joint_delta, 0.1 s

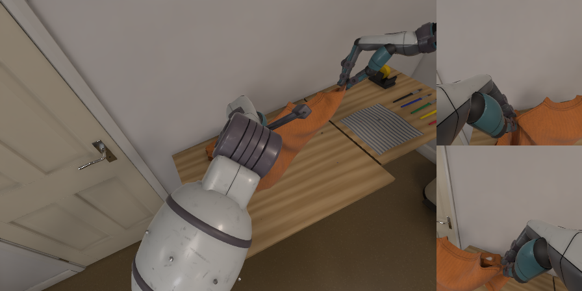R joints 115 51 -68 119 73 -65 71, 680 -35 1303, 8 49 -87, 97 16 18, 0, tips 20 48 154, 31 62 155, 6 59 152. L joints 107 76 -56 128 76 -68 71, 630 261 1304, 23 -44 -87, -97 -16 -18, 0, tips 22 -46 154, 30 -64 155, 10 -62 155. Torso joints 480. Base. Camera 264 429 1734, 64 -9 -77, -32 -93 -16

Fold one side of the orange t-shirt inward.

Rt507540481i497474487m501492496 L500500500501500500500500t505458480i498528486m496514492 B500500500
